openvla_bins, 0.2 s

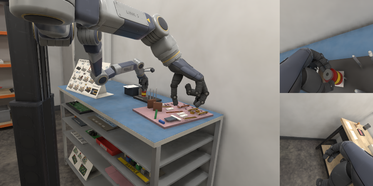R 145 27 602, -3 97 25, 100 3 0, 49, tips 15 14 125, 24 79 126, 6 78 125, -10 40 66, -21 40 60. L 34 -30 1518, -4 96 26, -36 23 -91, 27, tips 15 -26 124, 24 -68 125, 6 -68 125, -10 -40 66, -21 -39 60. Base. Camera 428, 4 -97 -25

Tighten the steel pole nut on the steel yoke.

128 128 128 128 128 128 131 128 128 128 128 128 128 128 128 128 128 128 128 128 128 128 128 128 128 126 182 142 62 128 126 128 128 129 128 128 127 128 128 128 128 128 128 128 128 128 128
